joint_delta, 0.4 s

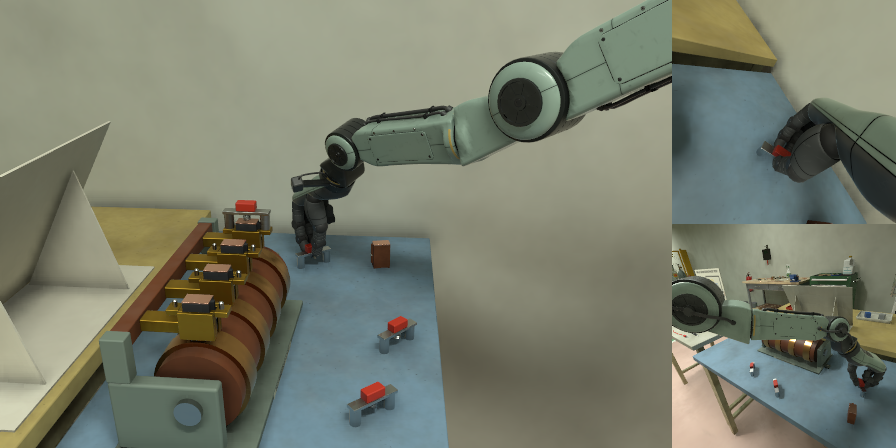R joints 40 51 25 -16 -42 26, 668 -520 841, 0 0 -100, 53 -85 0, 11, tips 20 41 148, 31 71 150, 8 71 149, -13 50 68. Torso joints 699. Base. Camera 528 546 1332, 8 -92 -38, -100 -8 -1

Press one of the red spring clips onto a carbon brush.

R500486546509470487489t502516495i498491497m499493497r500500499
